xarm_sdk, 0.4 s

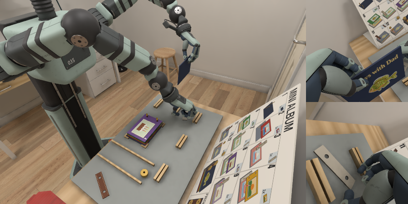R 575 42 24, 0 0 -100, 98 21 0, 23, tips 13 14 90, 14 63 91, 5 37 62, -8 34 56. L 535 207 192, -7 -42 -91, -99 16 0, 0, tips 13 -34 104, 19 -45 105, 4 -45 105, -10 -44 102. Base. Camera 709 -464 534, -37 68 -63, 91 42 -8
right.set_servo_cartesian([574.7, 42.2, 24.2, 179.9, 0.2, 102.4])
right.set_gripper_position(241)
right.move_thumb(13.4, 14.3, 90.2)
right.move_index(13.5, 62.7, 91.4)
right.move_middle(5.2, 36.7, 62.4)
right.move_ring(-8.2, 34.0, 55.5)
left.set_servo_cartesian([534.6, 206.6, 192.2, 179.9, -25.0, -99.5])
left.set_gripper_position(0)
left.move_thumb(13.0, -34.3, 104.1)
left.move_index(19.1, -44.8, 105.1)
left.move_middle(3.9, -44.8, 104.9)
left.move_ring(-10.3, -44.1, 102.4)
base.move(0.0, 0.0, 0.0)

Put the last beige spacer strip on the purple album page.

right.set_servo_cartesian([574.0, 41.9, 7.1, 179.9, 0.2, 102.4])
right.set_gripper_position(208)
right.move_thumb(13.5, 16.7, 90.1)
right.move_index(13.8, 60.3, 90.9)
right.move_middle(5.2, 36.7, 62.2)
right.move_ring(-8.2, 34.0, 55.4)
left.set_servo_cartesian([534.5, 206.5, 192.3, 179.9, -24.9, -99.5])
left.move_thumb(12.8, -49.8, 97.8)
left.move_index(16.9, -33.2, 100.3)
left.move_middle(3.3, -41.1, 102.8)
left.move_ring(-9.8, -42.3, 101.8)
base.move(0.0, 0.1, 0.0)
